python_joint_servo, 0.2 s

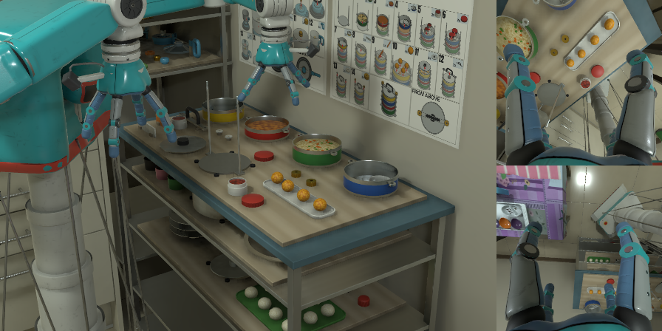R joints 61 87 -30 125 -68 107 148, 327 -349 348, 0 0 -100, 0 100 0, 126, tips 0 -73 123, 72 0 123, 0 72 123, -72 0 123. L joints 89 48 -75 88 -82 90 10, 501 174 259, 0 0 -100, 66 -75 0, 126, tips 0 83 117, 92 0 113, 0 -92 113, -92 0 112. Torso joints 509. Base. Camera 703 -1387 750, -16 91 -39, 99 16 -2
right.servo_j([1.067, 1.517, -0.528, 2.186, -1.193, 1.873, 2.584])
right.gripper.move(0.126)
right.move_thumb(0.000, -0.073, 0.123)
right.move_index(0.072, 0.000, 0.123)
right.move_middle(0.000, 0.072, 0.123)
right.move_ring(-0.072, 0.000, 0.123)
left.servo_j([1.562, 0.835, -1.303, 1.541, -1.437, 1.575, 0.174])
left.gripper.move(0.126)
left.move_thumb(0.000, 0.083, 0.117)
left.move_index(0.092, 0.000, 0.113)
left.move_middle(0.000, -0.092, 0.113)
left.move_ring(-0.092, 0.000, 0.112)
torso.move(0.509)
base.move(0.000, 0.000, 0.000)

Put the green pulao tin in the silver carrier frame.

left.servo_j([1.501, 0.897, -1.321, 1.498, -1.465, 1.538, 0.210])
left.move_thumb(0.000, 0.082, 0.118)
left.move_index(0.093, 0.000, 0.109)
left.move_middle(0.000, -0.093, 0.109)
left.move_ring(-0.093, 0.000, 0.109)
